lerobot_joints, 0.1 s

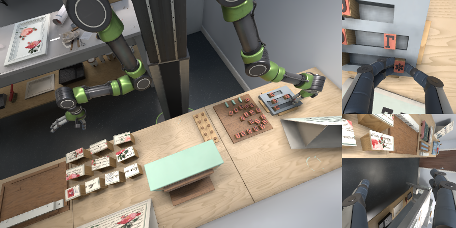R joints 70 -15 125 0 -100 0, 218 -594 1083, 26 -72 -65, 22 -61 76, 126, tips 0 -75 146, 12 74 147, -12 74 147. L joints 73 23 51 -30 -44 -136, 201 768 891, -6 -2 -100, -21 98 -1, 17, tips 0 18 145, 12 -16 147, -12 -17 147. Torso joints 828. Base. Camera 611 -21 1799, -46 -2 -89, 14 98 -10
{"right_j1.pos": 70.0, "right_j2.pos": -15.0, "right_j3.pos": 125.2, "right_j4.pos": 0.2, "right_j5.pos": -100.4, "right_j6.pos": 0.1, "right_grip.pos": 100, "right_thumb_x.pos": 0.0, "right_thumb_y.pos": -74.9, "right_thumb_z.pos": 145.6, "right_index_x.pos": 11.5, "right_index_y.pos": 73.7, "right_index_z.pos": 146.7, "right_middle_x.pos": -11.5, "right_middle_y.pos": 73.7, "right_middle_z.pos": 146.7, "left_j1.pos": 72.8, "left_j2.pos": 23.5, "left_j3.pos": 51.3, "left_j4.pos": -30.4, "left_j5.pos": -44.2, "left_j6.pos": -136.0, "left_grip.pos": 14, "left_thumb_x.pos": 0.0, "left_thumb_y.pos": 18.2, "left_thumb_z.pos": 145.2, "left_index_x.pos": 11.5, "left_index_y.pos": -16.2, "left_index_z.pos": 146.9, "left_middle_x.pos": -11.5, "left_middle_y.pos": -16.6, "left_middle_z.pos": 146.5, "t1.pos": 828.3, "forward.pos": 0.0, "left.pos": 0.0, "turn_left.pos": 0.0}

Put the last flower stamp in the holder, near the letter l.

{"right_j1.pos": 70.0, "right_j2.pos": -15.1, "right_j3.pos": 125.2, "right_j4.pos": 0.1, "right_j5.pos": -100.4, "right_j6.pos": 0.1, "right_grip.pos": 100, "right_thumb_x.pos": 0.0, "right_thumb_y.pos": -74.8, "right_thumb_z.pos": 145.6, "right_index_x.pos": 11.5, "right_index_y.pos": 73.6, "right_index_z.pos": 146.8, "right_middle_x.pos": -11.5, "right_middle_y.pos": 73.6, "right_middle_z.pos": 146.8, "left_j1.pos": 72.9, "left_j2.pos": 23.6, "left_j3.pos": 51.0, "left_j4.pos": -30.6, "left_j5.pos": -43.9, "left_j6.pos": -135.8, "left_grip.pos": 2, "left_thumb_x.pos": 0.0, "left_thumb_y.pos": 12.2, "left_thumb_z.pos": 143.2, "left_index_x.pos": 11.5, "left_index_y.pos": -9.3, "left_index_z.pos": 144.8, "left_middle_x.pos": -11.5, "left_middle_y.pos": -11.6, "left_middle_z.pos": 145.5, "t1.pos": 828.2, "forward.pos": 0.0, "left.pos": 0.1, "turn_left.pos": 0.0}
